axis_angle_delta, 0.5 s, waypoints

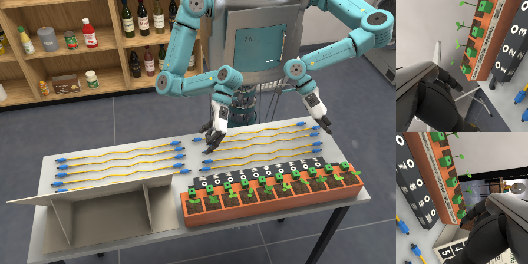R 471 -286 150, 0 -58 -82, 100 0 0, 57, tips 15 -4 125, 15 92 126, 6 43 74. L 471 137 150, 0 57 -82, -100 0 0, 58, tips 15 5 125, 15 -92 126, 6 -43 75. Base. Camera 1208 -446 987, -68 12 -72, 19 98 -1

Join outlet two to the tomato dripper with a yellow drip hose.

right position: 0.6 0.1 -5.9; rotation: -0.23 -0.60 0.77 0.1; gripper: 2.7; thumb: 0.0 2.0 0.0; index: 0.0 -2.2 0.0; middle: 0.0 0.0 0.0
left position: 0.5 0.1 -6.1; gripper: 2.9; thumb: 0.0 -1.9 0.0; index: 0.0 2.2 0.0; middle: 0.0 0.0 0.0
